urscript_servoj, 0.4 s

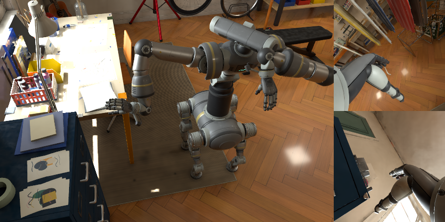R joints 41 114 -79 112 -26 -110 120, 345 -724 202, -3 -100 0, 50 -1 87, 81, tips 12 -11 103, 17 88 105, 3 90 105, -11 90 102, -23 86 87. L joints 126 16 -67 120 79 -114 97, 515 -36 274, -11 0 -99, -99 0 11, 81, tips 13 10 103, 18 -89 104, 3 -89 105, -11 -90 102, -24 -88 86. Torso joints 154. Camera 1322 -651 1081, -71 15 -69, 22 98 -1
servoj([0.7115, 1.9877, -1.3777, 1.9634, -0.4453, -1.9243, 2.0995]) # right
rq_move(0) # right
set_thumb([0.012, -0.011, 0.103]) # right
set_index([0.017, 0.088, 0.105]) # right
set_middle([0.003, 0.090, 0.105]) # right
set_ring([-0.011, 0.090, 0.102]) # right
set_little([-0.023, 0.086, 0.087]) # right
servoj([2.1916, 0.2804, -1.1686, 2.0910, 1.3767, -1.9921, 1.6942]) # left
rq_move(0) # left
set_thumb([0.013, 0.010, 0.103]) # left
set_index([0.018, -0.089, 0.104]) # left
set_middle([0.003, -0.089, 0.105]) # left
set_ring([-0.011, -0.090, 0.102]) # left
set_little([-0.024, -0.088, 0.086]) # left
set_torso([0.154])

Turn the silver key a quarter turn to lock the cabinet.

halt
